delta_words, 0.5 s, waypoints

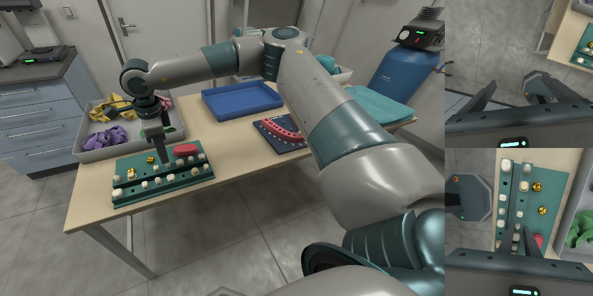R -191 429 406, 0 100 0, -37 0 93, 25. L -551 254 65, 0 100 0, 68 0 73, 128. Base. Head -28 44. Camera 518, 0 69 72, 100 0 0

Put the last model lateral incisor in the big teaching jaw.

R right 5 down 40 near 1 tipaway 0 L right 0 B500500500 E500500
